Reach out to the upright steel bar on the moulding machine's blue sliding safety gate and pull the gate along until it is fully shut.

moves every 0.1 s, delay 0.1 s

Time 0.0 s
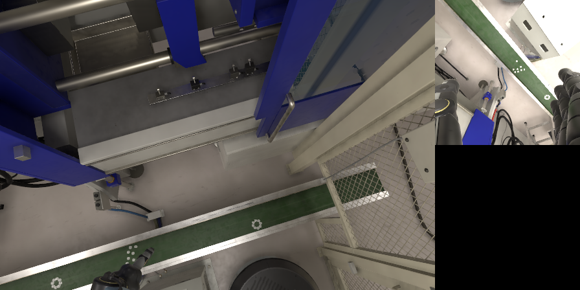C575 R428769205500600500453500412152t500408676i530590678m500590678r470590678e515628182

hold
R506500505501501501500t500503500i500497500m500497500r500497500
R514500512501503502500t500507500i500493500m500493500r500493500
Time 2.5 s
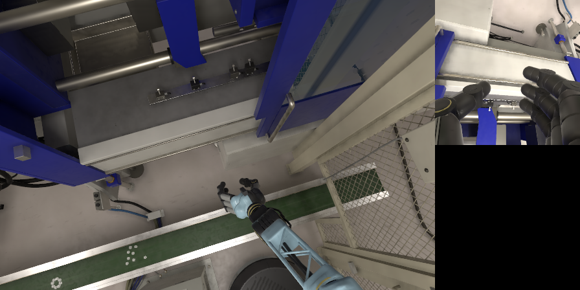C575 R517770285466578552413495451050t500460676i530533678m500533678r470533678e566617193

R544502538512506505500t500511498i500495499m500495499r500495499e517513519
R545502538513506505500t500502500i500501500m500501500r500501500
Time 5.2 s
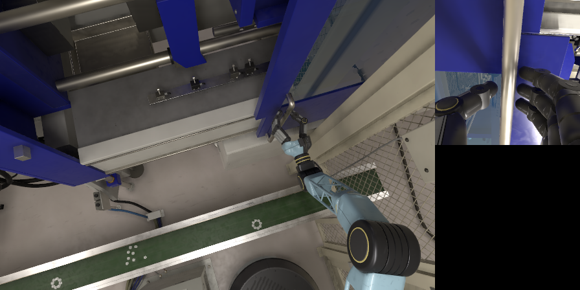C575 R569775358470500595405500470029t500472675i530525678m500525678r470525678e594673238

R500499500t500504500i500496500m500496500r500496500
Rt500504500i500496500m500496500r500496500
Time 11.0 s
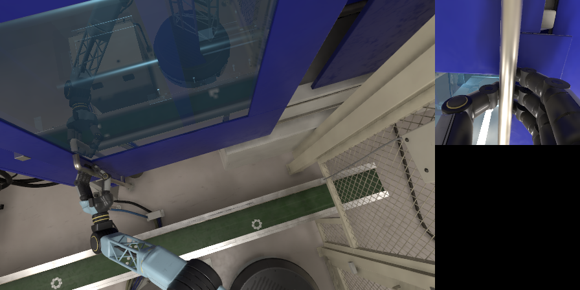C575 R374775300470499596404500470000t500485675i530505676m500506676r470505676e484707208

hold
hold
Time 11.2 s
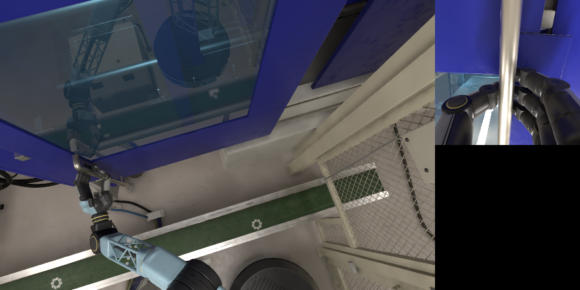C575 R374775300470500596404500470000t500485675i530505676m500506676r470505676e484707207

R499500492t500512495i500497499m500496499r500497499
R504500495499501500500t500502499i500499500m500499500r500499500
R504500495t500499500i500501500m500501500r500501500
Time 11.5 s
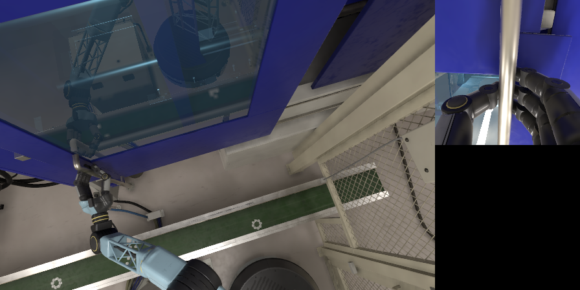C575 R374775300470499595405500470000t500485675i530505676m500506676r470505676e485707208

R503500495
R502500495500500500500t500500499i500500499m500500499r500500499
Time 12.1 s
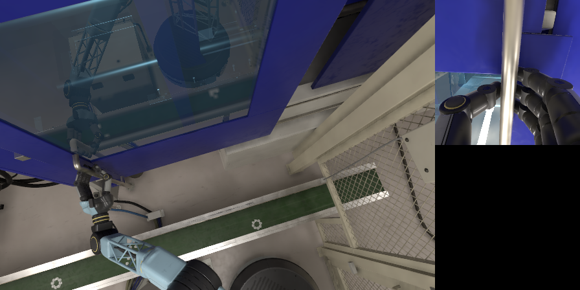C575 R375775300471500596404500471007t500481675i530512677m500512677r470512677e485706208

Rt500487501i500518500m500518500r500518500
Ri500513501m500513501r500513501
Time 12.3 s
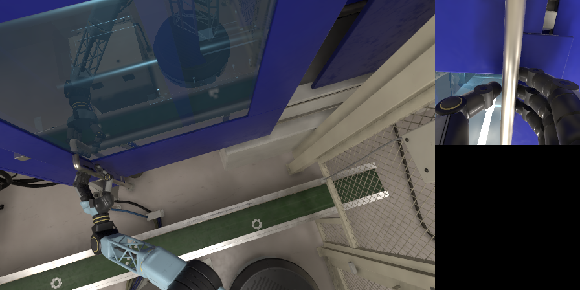C575 R375775299471500596404500471019t500476675i530518676m500518676r470518676e485706208

Rt500496500i500506501m500506501r500506501
Ri500501501m500501501r500501501
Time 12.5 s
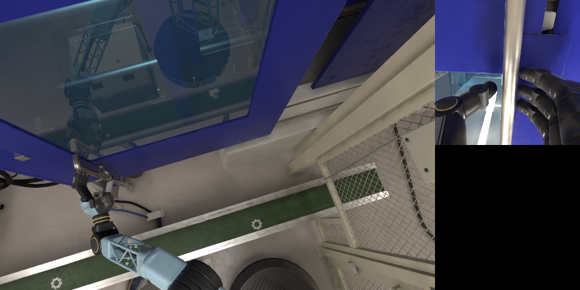C575 R375775299471500596404500471036t500469676i530528677m500528677r470528677e485706208

R499499497t500497500i500503501m500503501r500503501
R500499492t500494500i500506500m500506500r500506500
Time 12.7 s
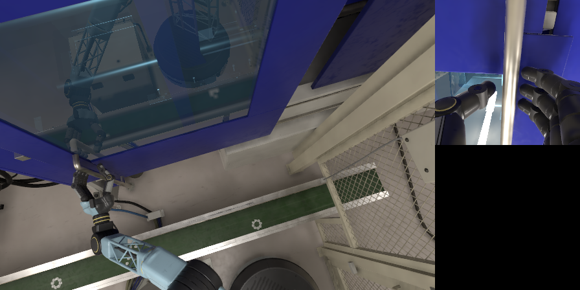C575 R375775299471500596404500471038t500468676i530530678m500530678r470530678e485706208

R503499484t500491500i500509500m500509500r500509500
R508498473499500500500t500489500i500511500m500511500r500511500e504484501
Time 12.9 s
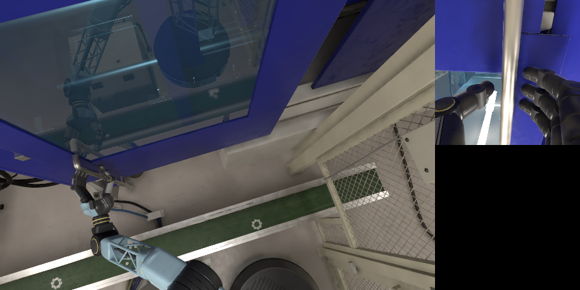C575 R375775297471500596404500471046t500465676i530534678m500534678r470534678e485705208

R512497462497501499500t500488500i500511500m500511500r500511500
R515492452494501498500t500488500i500512500m500511500r500512500
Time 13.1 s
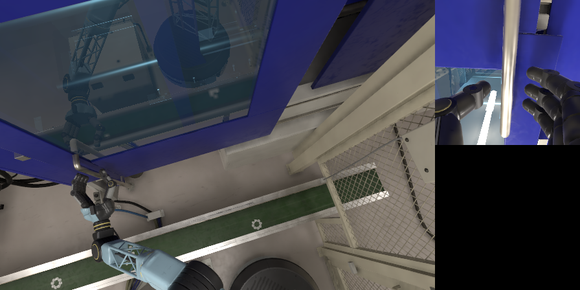C575 R377775291470501596404500470059t500458676i530540678m500540678r470540678e486702208

R515488446491500497500t500488500i500511500m500511500r500512500
R516484444488500497500t500488500i500512500m500512500r500512500e514453497
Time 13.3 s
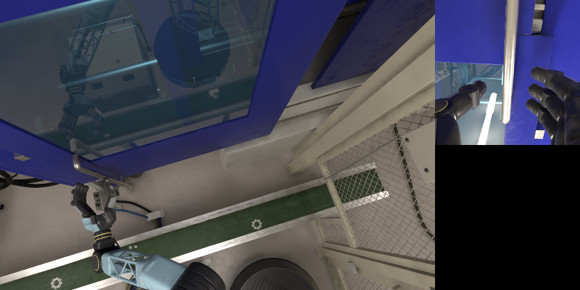C575 R380773282470506595404500470072t500452676i530547678m500547678r470547678e487695208

R516484449487501496500t500487500i500511500m500512500r500511500e515457498
R512486460489501496500t500487500i500511500m500512500r500511500
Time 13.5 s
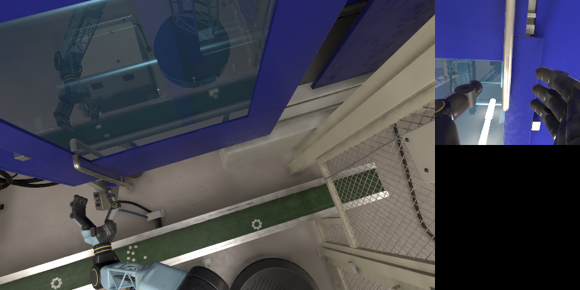C575 R384770270470514594405500470086t500445676i530554678m500554678r470555678e490685207

R508490472492501497500t500488500i500511500m500511500r500511500
R504496485495501498500t500487500i500511500m500511500r500511500
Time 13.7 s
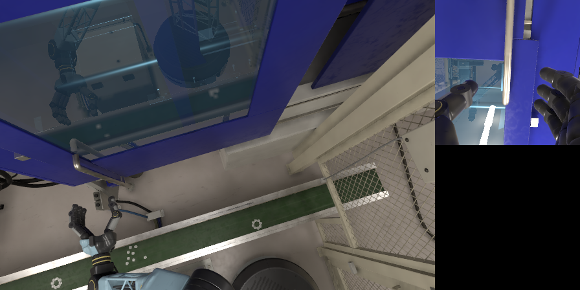C575 R386767262471522593405500470105t500435676i530563678m500564678r470563678e493676206

Rt500488500i500512500m500511500r500511500
R500500500499501500500t500488500i500511500m500511500r500511500
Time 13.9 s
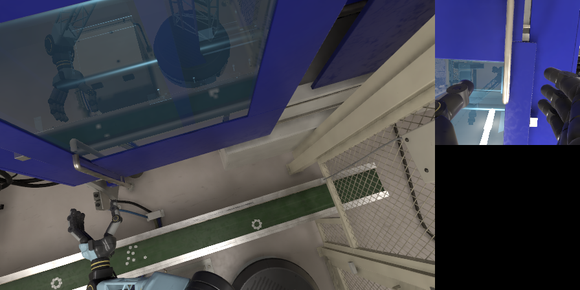C575 R387767260471524593405500470116t500430676i530568678m500569678r470569678e494675206

Ri500511500m500511500r500511500
Rt500490500i500510500m500510500r500511500
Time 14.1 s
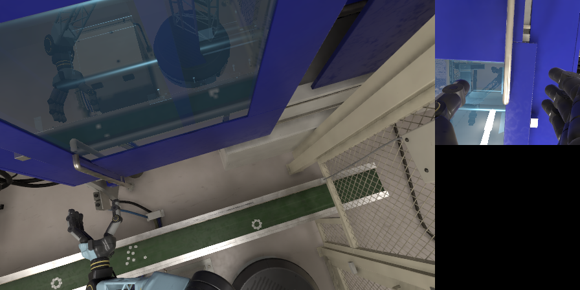C575 R387767261472525593404500471129t500423676i530576678m500576678r470576678e494674206

Rt500487499i500508500m500508500r500508500
Rt500488500i500506501m500506501r500506501
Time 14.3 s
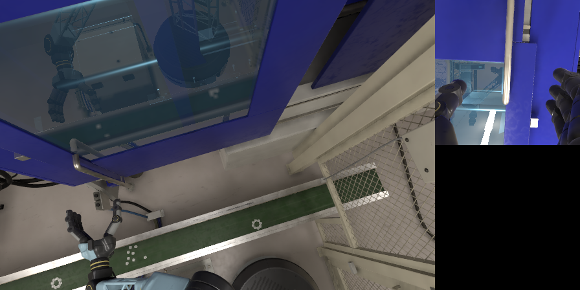C575 R387767261472525593404500471146t500415676i530584678m500584678r470584678e494675206

Ri500506500m500506500r500506500
Ri500504500
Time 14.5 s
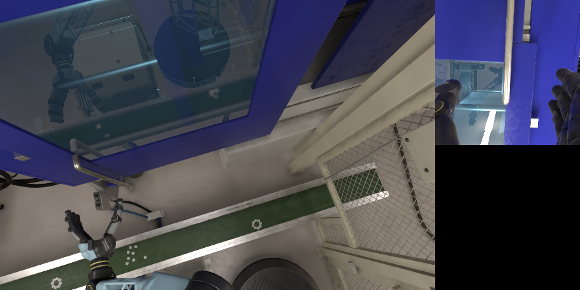C575 R387767261472525593404500471152t500408676i530588679m500588678r470589679e494675206

Rt500499500
hold
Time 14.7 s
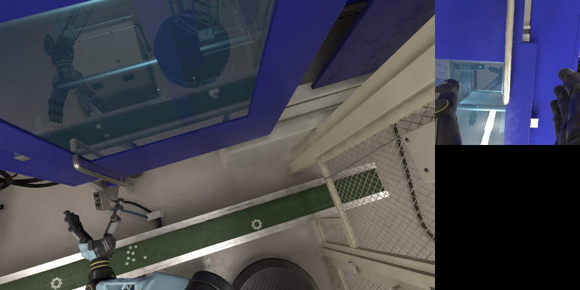C575 R387767261472525593404500471152t500408676i530590678m500590678r470590678e494675206

hold
hold
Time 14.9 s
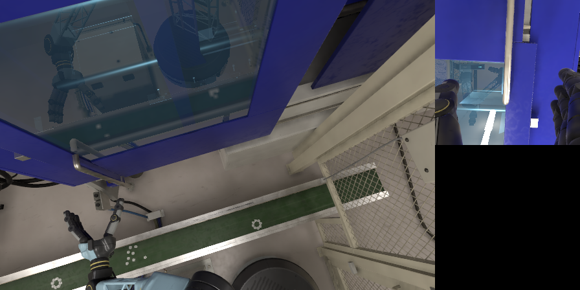C575 R387767261472525593404500471152t500407676i530590678m500590678r470591678e494675206

hold
hold
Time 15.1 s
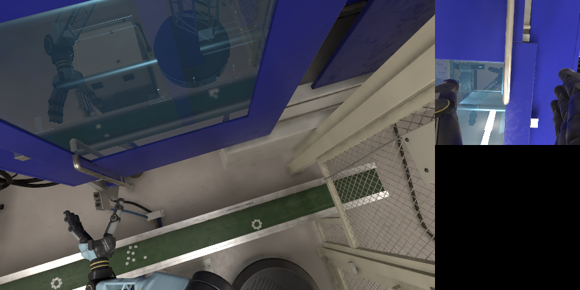C575 R387767261472525593404500471152t500407676i530590678m500590678r470591678e494675206

hold
hold
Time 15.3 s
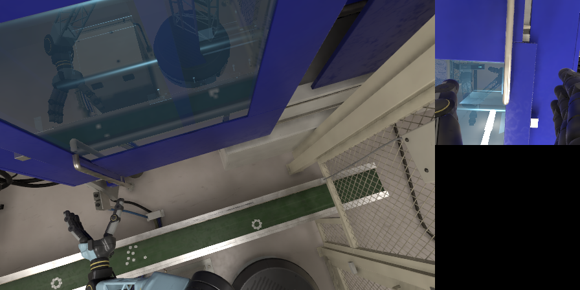C575 R387767261472525593404500471152t500407676i530590678m500590678r470591678e494675206

done
